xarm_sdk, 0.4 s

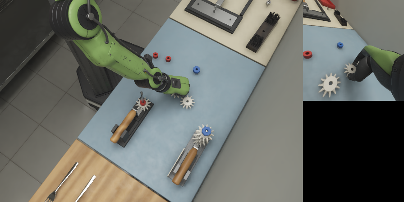R 183 -517 32, 3 11 -99, 95 -30 0, 19, tips 15 23 125, 15 70 126, 6 44 70, -10 40 62. Base. Camera -29 -852 916, 11 34 -93, 94 -35 -1
arm.set_servo_cartesian([182.5, -517.1, 32.2, 179.9, -6.4, 72.4])
arm.set_gripper_position(169)
arm.move_thumb(14.9, 22.9, 124.6)
arm.move_index(14.6, 69.8, 125.8)
arm.move_middle(6.4, 44.0, 69.7)
arm.move_ring(-9.9, 40.3, 61.6)
base.move(0.0, 0.0, 0.0)

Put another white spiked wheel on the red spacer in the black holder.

arm.set_servo_cartesian([251.8, -474.5, 65.1, 180.9, -5.7, 60.1])
arm.set_gripper_position(38)
arm.move_thumb(15.0, 29.4, 123.4)
arm.move_index(15.1, 62.1, 124.5)
arm.move_middle(6.3, 44.0, 67.4)
arm.move_ring(-9.9, 40.8, 60.4)
